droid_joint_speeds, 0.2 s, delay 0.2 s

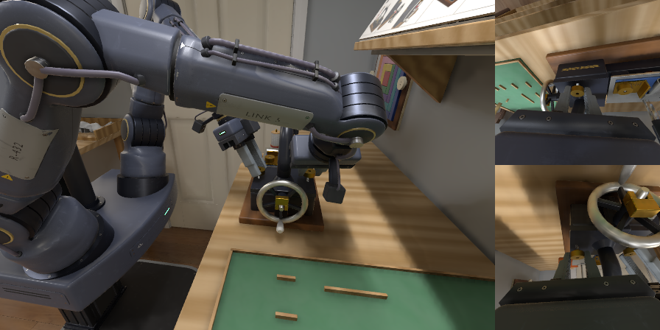R joints -12 48 -2 60 26 75 -94, 578 -1 108, -10 68 -73, -99 -14 0, 26. L joints -37 22 1 107 -41 41 46, 464 2 105, 48 -14 -87, 27 96 0, 26. Torso joints 362. Base. Camera 515 -451 335, -15 89 -44, 99 16 -1

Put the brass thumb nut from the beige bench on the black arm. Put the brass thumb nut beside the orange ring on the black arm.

[0.01, 0.01, 0.00, 0.02, 0.00, -0.02, -0.02, 1.00, 0.00, 0.01, -0.01, 0.02, -0.02, -0.03, 0.02, 1.00, 0.000, 0.000, 0.000, 0.00]
